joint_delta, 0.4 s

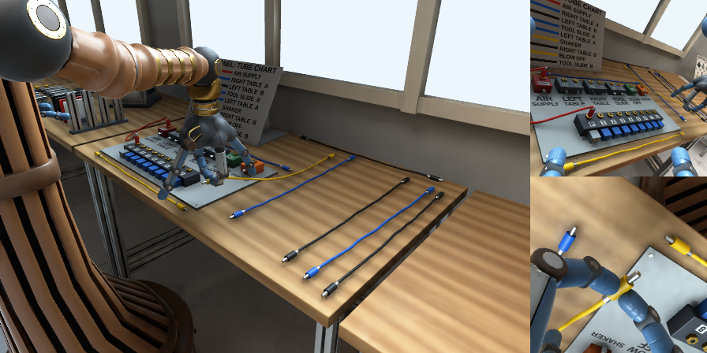R joints -49 -46 27 124 20 -81 -53, 264 -315 82, 0 0 -100, 19 98 0, 6, tips 0 -12 163, 126 0 173, 0 14 162, -118 0 176. L joints 13 -56 33 98 126 -90 33, 121 296 245, 84 -55 2, -19 -26 95, 195, tips 0 110 179, 110 0 179, 0 -109 179, -109 0 179. Torso joints 623. Camera -220 -1006 505, 63 64 -44, 72 -70 0

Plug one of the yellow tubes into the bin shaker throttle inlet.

R500501498491498508499494t500510493i503500498m501484488r502500501 Lt500501500i500500500m500500500r499500500
